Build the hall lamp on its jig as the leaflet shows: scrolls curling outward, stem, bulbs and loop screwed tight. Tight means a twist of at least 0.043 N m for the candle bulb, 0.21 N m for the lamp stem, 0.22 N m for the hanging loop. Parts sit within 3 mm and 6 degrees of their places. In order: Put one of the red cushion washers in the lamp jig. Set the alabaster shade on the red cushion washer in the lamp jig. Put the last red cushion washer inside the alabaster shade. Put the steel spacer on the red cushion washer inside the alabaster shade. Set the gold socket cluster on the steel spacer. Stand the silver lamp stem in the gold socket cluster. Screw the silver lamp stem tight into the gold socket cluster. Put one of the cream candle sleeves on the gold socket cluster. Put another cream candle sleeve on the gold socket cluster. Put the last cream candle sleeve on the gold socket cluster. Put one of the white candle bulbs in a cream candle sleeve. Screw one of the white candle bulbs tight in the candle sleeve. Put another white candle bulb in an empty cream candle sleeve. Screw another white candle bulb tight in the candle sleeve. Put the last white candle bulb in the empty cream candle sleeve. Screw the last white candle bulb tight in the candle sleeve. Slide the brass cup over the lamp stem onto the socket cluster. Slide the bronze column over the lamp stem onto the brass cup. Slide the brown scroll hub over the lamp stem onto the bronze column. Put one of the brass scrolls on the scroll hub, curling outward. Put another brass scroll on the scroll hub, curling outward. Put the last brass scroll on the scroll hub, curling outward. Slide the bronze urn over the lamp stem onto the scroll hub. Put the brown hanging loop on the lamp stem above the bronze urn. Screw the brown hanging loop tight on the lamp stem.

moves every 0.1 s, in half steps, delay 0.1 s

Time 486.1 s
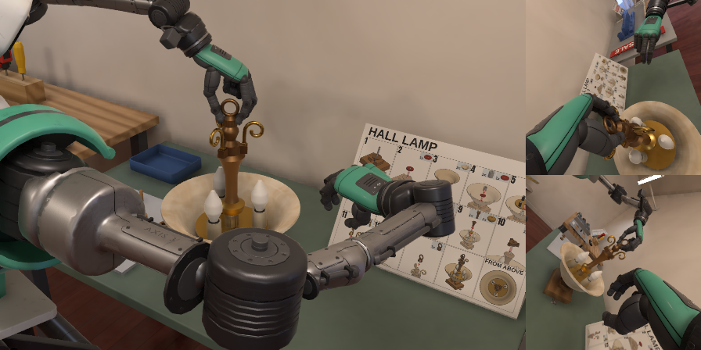C528 R534626454490581557438450560028t515525624i524568625m506569625r490540566l479539560e499588356 L485603501500600500400500505018t519468624i523435625m507436624r490458556l478458551e381554533

L499498496498504501500
Lt497461480
L499496496500504500500
hold
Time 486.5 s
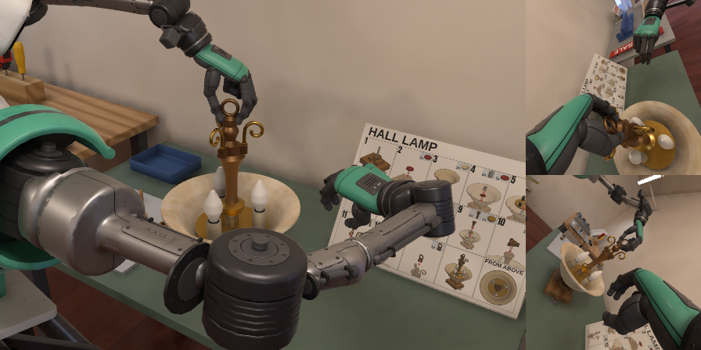C528 R534626454490581557438450560028t515525624i524568625m506569625r490540566l479539560e499588356 L485603501500600500400500506018t519468624i523435625m506436624r490457556l478458551e381555533

hold
Lt496461480
hold
hold
L501498494
L499498493498504501500t495461480i498522492
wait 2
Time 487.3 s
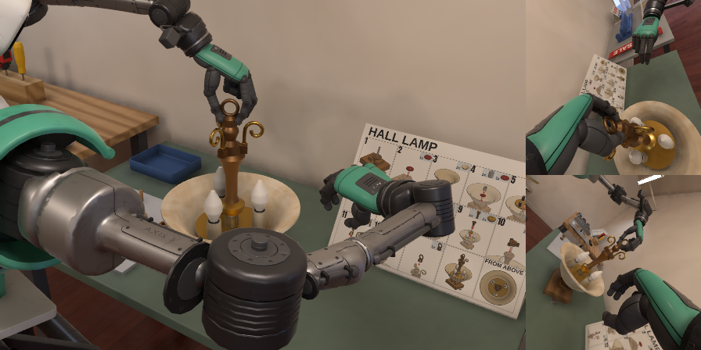C528 R534626454490581557438450560028t515525624i524568625m506569625r490540566l479539560e499588356 L485603501500600500400500507018t519468624i524435625m506436624r490457556l478458551e382555534

L498498494500504500500
Lt494461479i496521492m499518491
L501498494
L501498494498504501500
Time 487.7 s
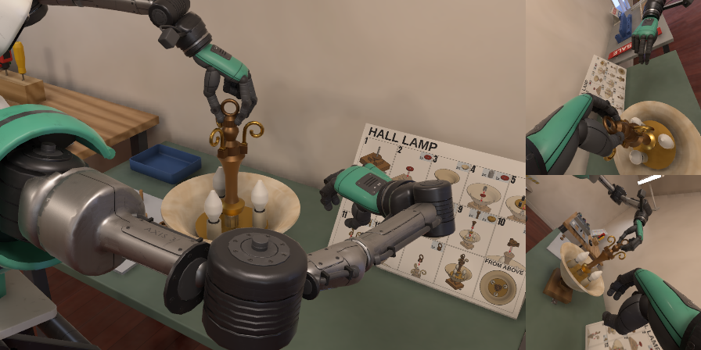C528 R534626454490581557438450560028t515525624i524568625m506569625r490540566l479539560e499588356 L485603501500600500400500508017t518468624i525435625m506436624r490457556l478458551e381555534

hold
L501498494498504501500
Lt494462480
L501498494500504500500
hold
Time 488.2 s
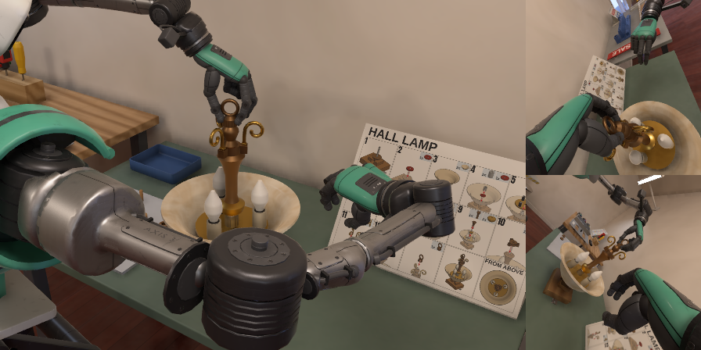C528 R534626454490581557438450560028t515525624i524568625m506569625r490540566l479539560e499588356 L485603501500600500400500509017t518468624i524435625m506436624r490457556l478458551e382555534

L502498496498504501500
L502498496498504501500
Lt493461480
L499498496500504500500
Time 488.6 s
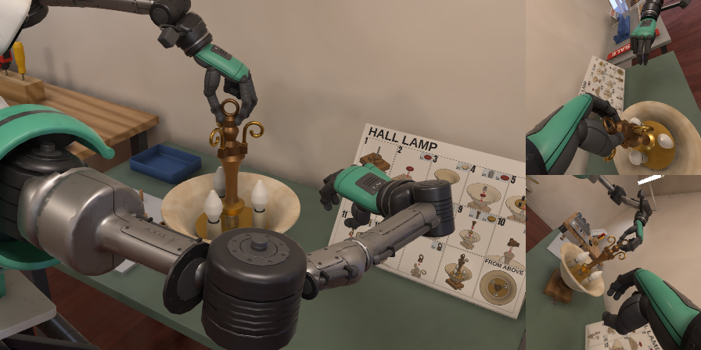C528 R534626454490581557438450560028t515525624i524568625m506569625r490540566l479539560e499588356 L485603501500600500400500510017t518468624i524435625m505436624r490457556l478458551e382556534

hold
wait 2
L500498497498504501500
hold
hold
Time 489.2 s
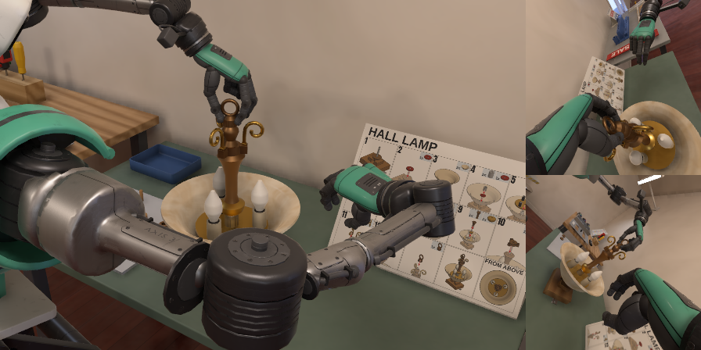C528 R534626454490581557438450560028t515525624i524568625m506569625r490540566l479539560e499588356 L485603501500600500401500511017t517468624i524435625m505436625r490457556l478458551e382556534

hold
L499496496
hold
hold
L499496496500504500500
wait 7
L499498496
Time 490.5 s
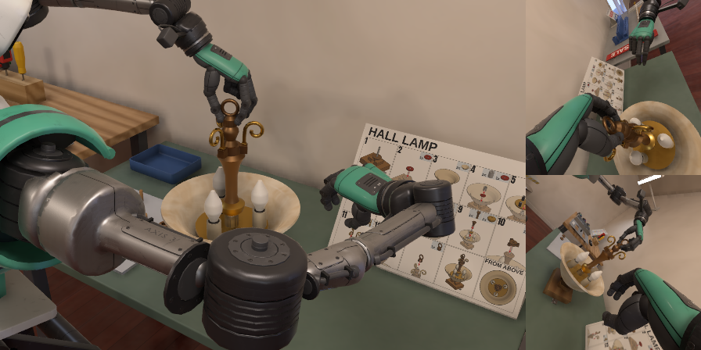C528 R534626454490581557438450560028t515525624i524568625m506569625r490540566l479539560e499588356 L485603501500600500401500511017t517468624i524435625m505436625r490457556l478458551e382556534

hold
L499498496498504501500
hold
L500498497
L500498497501504502500
hold
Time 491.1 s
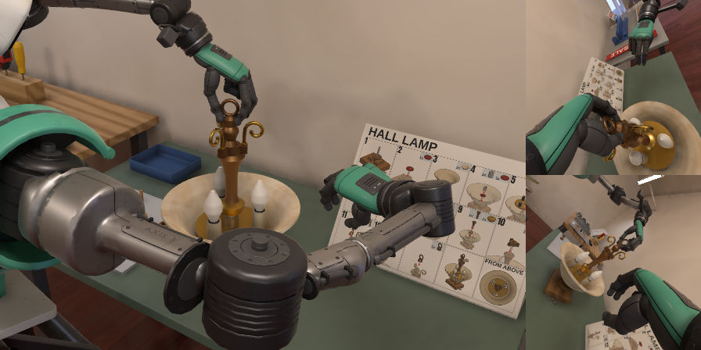C528 R534626454490581557438450560028t515525624i524568625m506569625r490540566l479539560e499588356 L485603501500600499401500512017t517468624i524435625m505436625r490457556l478458551e382556534

L500498497500504500500
hold
L500498497498504501500
L500496497
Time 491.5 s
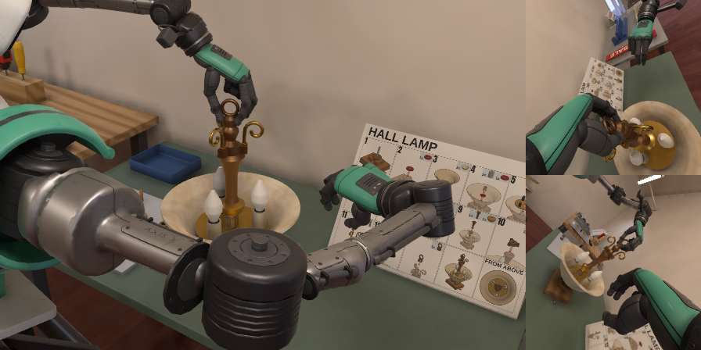C528 R534626454490581557438450560028t515525624i524568625m506569625r490540566l479539560e499588356 L485603501500600500401500513017t517468624i524435625m505436625r490457556l478458551e382556534

hold
L499498496500504500500
hold
hold
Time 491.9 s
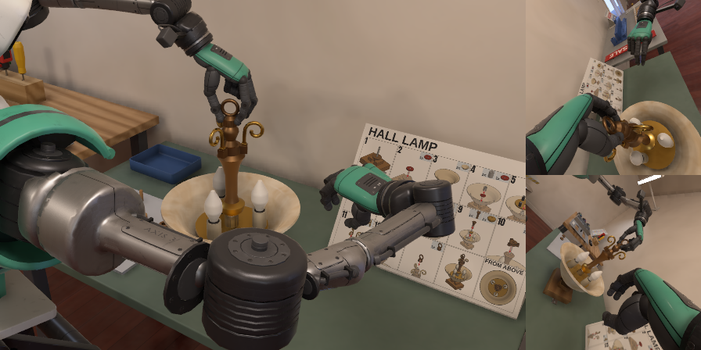C528 R534626454490581557438450560028t515525624i524568625m506569625r490540566l479539560e499588356 L485603501500600500401500513017t517468624i524435625m505436625r490457556l478458551e382557534

L499498496498504501500
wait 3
L499498496500504500500
hold
L500498497
L500500497498504501500
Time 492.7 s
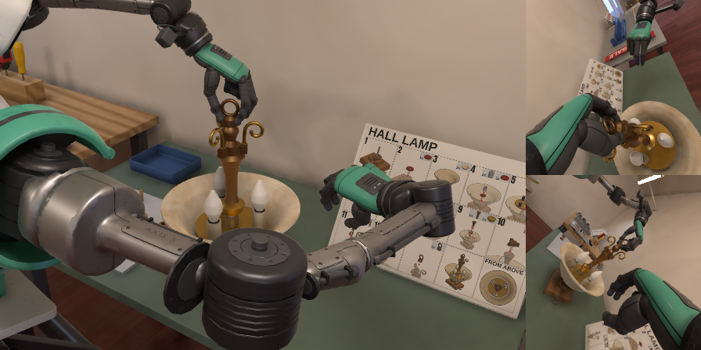C528 R534626454490581557438450560028t515525624i524568625m506569625r490540566l479539560e499588356 L485603501500600500401500514017t517468624i524435625m505436625r490457556l478458551e382557534

hold
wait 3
L500496497t497474489i498514495m500512495
L500494497t498494498i500503499m500503499
L500494497500504500500t500501500i500499500m500499500
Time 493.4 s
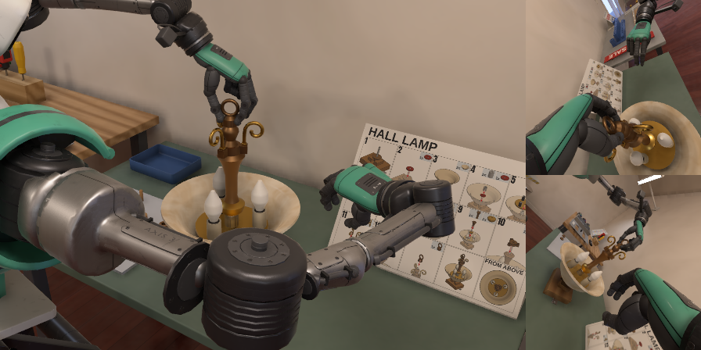C528 R534626454490581557438450560028t515525624i524568625m506569625r490540566l479539560e499588356 L485603501500600500401500515018t518468624i524435625m505436625r490457556l478458551e382557534

Lt499501500i500498500m500498500
Lt499501500i500498500m500498500
L498494501t499501500i500497500m500498500
L498480501t499508500i500493500m501493500r500501502l500501501
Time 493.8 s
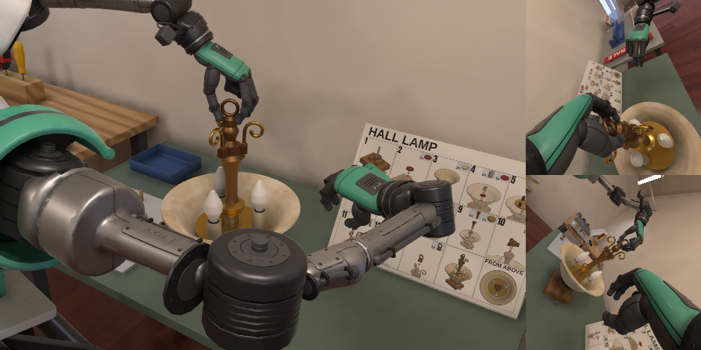C528 R534626453490581557438450560028t515525624i524568625m506569625r490540566l479539560e499588356 L485602501500600500401500516023t517471624i524433625m505434625r490457556l478458551e382557534

L499462498t498513500i500489500m501488500r501503503l501503503
L499440498t498510500i500492500m501492500r500502506l501502506e501476489
L497424500500502500500i499497500r500501504l501501504e499470486
L484426513505512491500l500500502
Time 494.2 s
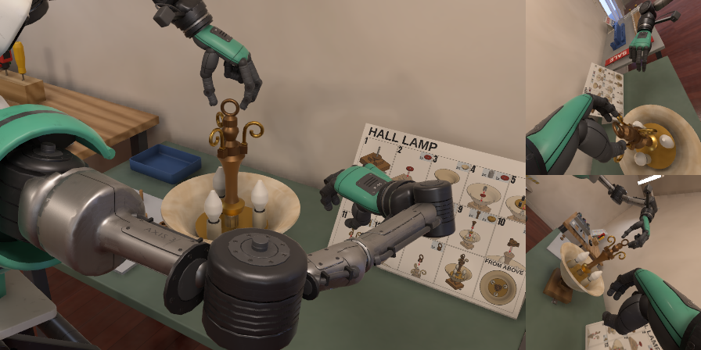C528 R534626454490581557438450560028t515525624i524568625m506569625r490540566l479539560e499588356 L485592501500600500401500517044t515482624i524423625m506423625r490460560l478460555e382555533

L466442531508520481500r500500502l500500502
L440466553509526472500
L421492571508528468500r500500502
L413514581506528469500r500500502l500500502e378568537
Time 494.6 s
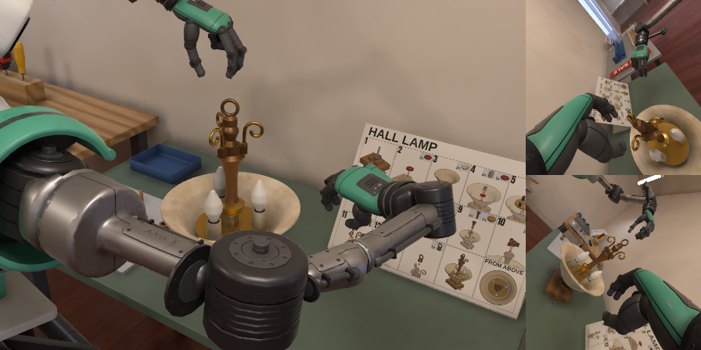C528 R535626453490581558438450560028t515525624i524568625m506569625r490540566l479539560e499588356 L477582509516599504406514532044t515483624i523424625m506424625r490460563l478460557e371556537

L413528583504526473500r500500502e380574523
L415538582501524473500r500500502e384576506
L415550579500522474500r500500502l501500501e390574494
L416556578498520476500e395564482
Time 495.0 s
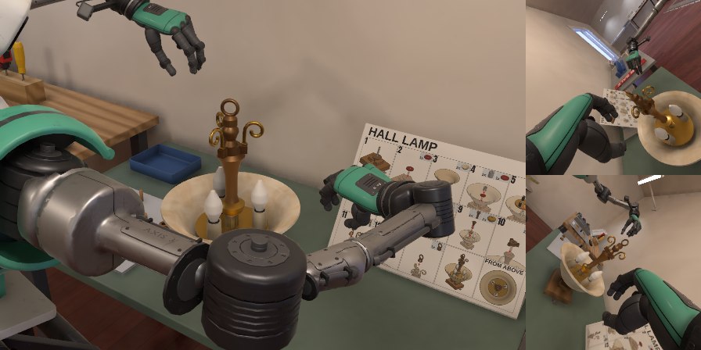C528 R534626453490581557438450560028t515525624i524568625m506569625r490540566l479539560e499588356 L459588526538593502419532549044t515483624i523424625m506424625r490460565l478460559e345571542

L417562575498520476500
L426560570498518478500
L436550564496516483500
L453536551496512488500
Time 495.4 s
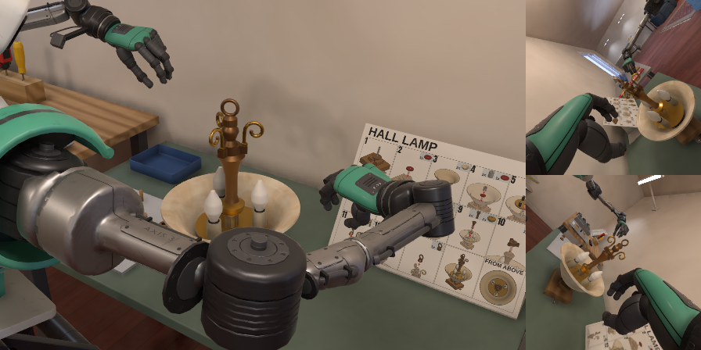C528 R534626454490581557438450560028t515525624i524568625m506569625r490540566l479539560e499587356 L443599541553585495433545559044t515483624i523424625m506424625r490460566l479460560e326583538

L466522535497506493500
L483510517
L493504503
L500502500500500500500
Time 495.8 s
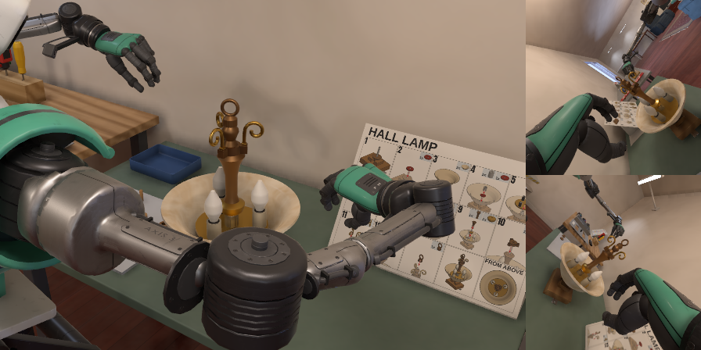C528 R534626454490581557438450560028t515525624i524568625m506569625r490540566l479539560e499587356 L437603548557582492438550560044t515483624i523424625m506424625r490460566l479460560e321585535

hold
L500500500
hold
hold
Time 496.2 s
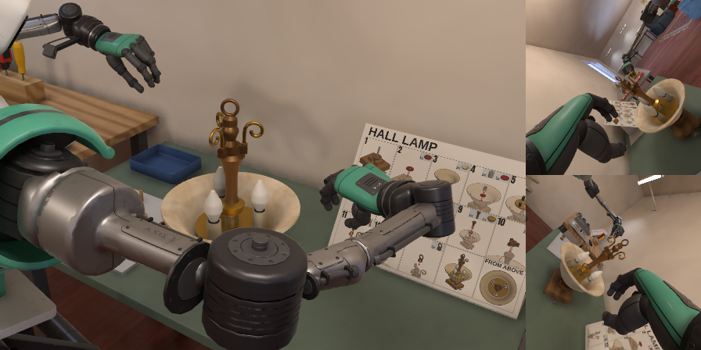C528 R534626454490581557438450560028t515525624i524568625m506569625r490540566l479539560e499587356 L437603548557582492438550560044t515483624i523424625m506424625r490460566l479460560e321585535

hold
hold
hold
hold
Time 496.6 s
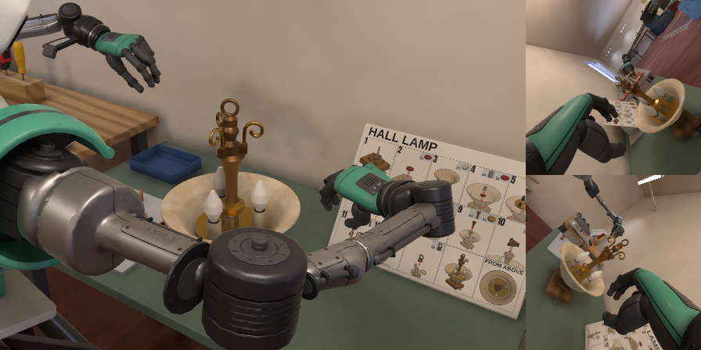C528 R534626453490581557438450560028t515525624i524568625m506569625r490540566l479539560e499587356 L437603548557582492438550560044t515483624i523424625m506424625r490460566l479460560e321585535

hold
hold
hold
hold
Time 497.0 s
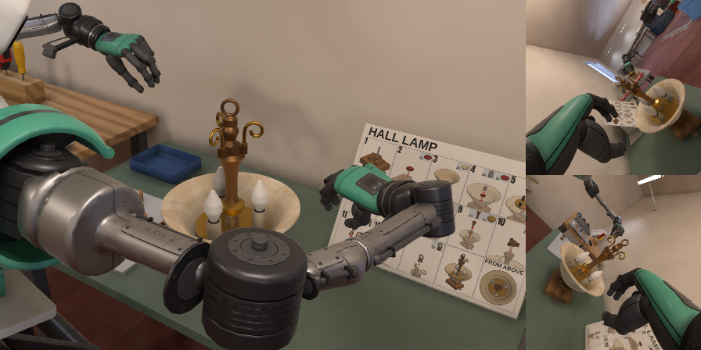C528 R534626454490581557438450560028t515525624i524568625m506569625r490540566l479539560e499587356 L437603548557582492438550560044t515483624i523424625m506424625r490460566l479460560e321585535

done
